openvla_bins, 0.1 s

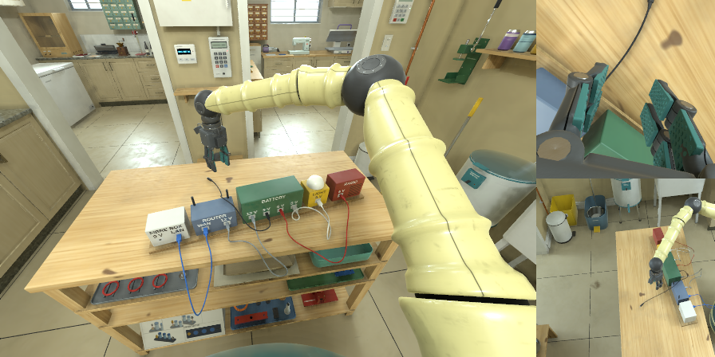R -197 -63 817, -1 78 63, 71 -43 55, 50. Base. Camera 632, 0 -78 -62

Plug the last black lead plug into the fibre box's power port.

118 131 143 129 125 126 114 128 128 128
